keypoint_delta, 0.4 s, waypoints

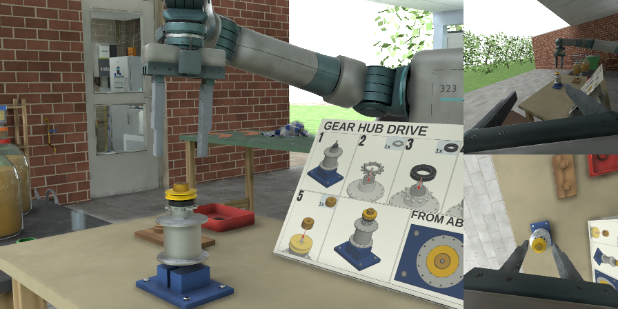R -86 100 879, -6 100 -4, 93 7 37, 64. L 551 32 534, -97 10 20, 20 -4 98, 128. Base. Camera 333, 0 12 99, 100 1 0

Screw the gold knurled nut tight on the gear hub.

R508477600478480449464511505 L499499501500501500500500500 B500500500
